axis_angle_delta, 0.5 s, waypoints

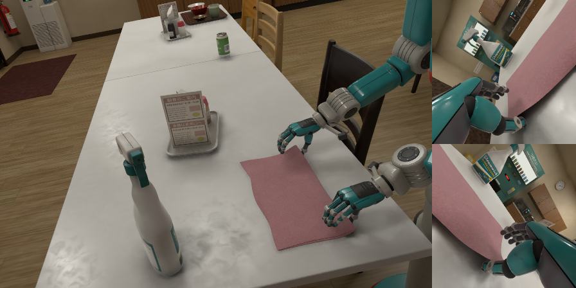R 323 -175 24, 43 1 -90, 90 3 43, 45, tips 10 3 82, 14 58 83, 3 59 83, -8 57 81, -19 59 72. L 314 68 22, 44 1 -90, -90 -2 -44, 43, tips 10 -3 82, 14 -54 85, 3 -57 83, -9 -58 81, -19 -58 72. Camera 541 549 531, -4 -85 -52, -98 14 -15

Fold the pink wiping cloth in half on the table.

right position: -0.4 -0.1 7.6; rotation: 0.04 1.00 -0.06 10.3; gripper: 4.7; thumb: 0.0 -0.1 0.0; index: 0.0 0.2 0.0; middle: 0.0 0.1 0.0; ring: 0.1 0.3 -0.1; little: 0.1 0.2 0.0
left position: -0.4 0.0 7.7; rotation: -0.02 1.00 0.05 10.6; gripper: 4.8; thumb: 0.0 0.1 0.1; index: 0.0 -0.6 -0.2; middle: 0.0 -0.3 0.0; ring: 0.0 -0.2 -0.1; little: 0.2 -0.3 -0.1
